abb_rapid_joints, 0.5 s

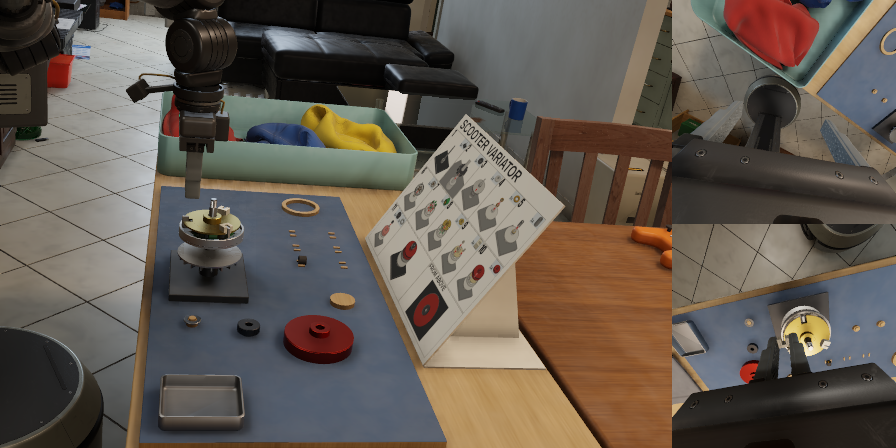R joints 25 126 -33 125 -69 24 133, 240 -585 186, 0 0 -100, 36 93 0, 15. L joints 150 -3 -113 102 -47 53 -156, 386 -28 325, 0 0 -100, 0 -100 0, 110. Torso joints 595. Base. Camera -190 -1580 623, 52 75 -40, 85 -52 13
T_ROB_R: MoveAbsJ [25.4,125.9,-32.6,125.3,-68.6,24.1,132.9], vmax, fine, tool0;
T_ROB_R: g_MoveTo 15.4;
T_ROB_L: MoveAbsJ [150.3,-3.1,-112.6,102.3,-46.9,53.0,-155.7], vmax, fine, tool0;
T_ROB_L: g_MoveTo 110.0;
Set_torso [595.0];
Set_base [0.0,0.0,0.0];

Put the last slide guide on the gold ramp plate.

T_ROB_R: MoveAbsJ [22.8,122.2,-29.1,131.5,-67.6,19.9,141.9], vmax, fine, tool0;
T_ROB_R: g_MoveTo 12.9;
T_ROB_L: MoveAbsJ [150.2,-3.1,-112.6,102.4,-46.9,52.9,-155.7], vmax, fine, tool0;
Set_base [0.0,0.1,0.0];
